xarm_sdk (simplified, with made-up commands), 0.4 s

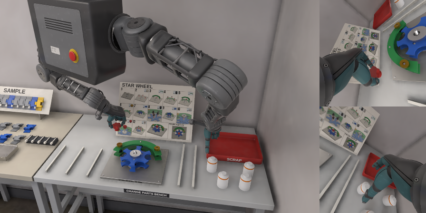R 299 -399 140, 0 0 -100, 94 34 0, 96, tips 15 -10 124, 24 103 125, 6 103 126, -10 40 66. L 180 53 124, 16 27 -95, -86 51 0, 23, tips 15 -20 125, 15 -71 125, 6 -45 63, -10 -43 55. Base. Camera -622 -822 860, 70 53 -48, 60 -80 0
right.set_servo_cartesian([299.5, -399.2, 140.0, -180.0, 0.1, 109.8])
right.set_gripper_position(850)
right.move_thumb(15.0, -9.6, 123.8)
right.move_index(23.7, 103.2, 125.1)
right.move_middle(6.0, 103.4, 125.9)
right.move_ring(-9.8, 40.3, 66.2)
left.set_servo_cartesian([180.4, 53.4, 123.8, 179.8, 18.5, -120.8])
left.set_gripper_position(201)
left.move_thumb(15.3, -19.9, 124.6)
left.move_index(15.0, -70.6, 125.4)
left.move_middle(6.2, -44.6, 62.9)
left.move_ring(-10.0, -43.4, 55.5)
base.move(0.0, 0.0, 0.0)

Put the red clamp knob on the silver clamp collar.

right.set_servo_cartesian([299.6, -399.2, 140.3, -180.0, 0.1, 109.8])
right.set_gripper_position(849)
right.move_thumb(15.1, -9.2, 124.3)
right.move_index(23.6, 103.4, 125.6)
right.move_middle(6.1, 103.5, 125.9)
left.set_servo_cartesian([143.5, -61.7, 122.6, 179.8, 18.5, -121.3])
left.set_gripper_position(68)
left.move_thumb(16.4, -35.8, 121.6)
left.move_index(17.4, -55.9, 122.4)
left.move_middle(6.2, -44.6, 62.8)
left.move_ring(-10.0, -43.5, 55.5)
base.move(-0.1, 0.1, 0.0)
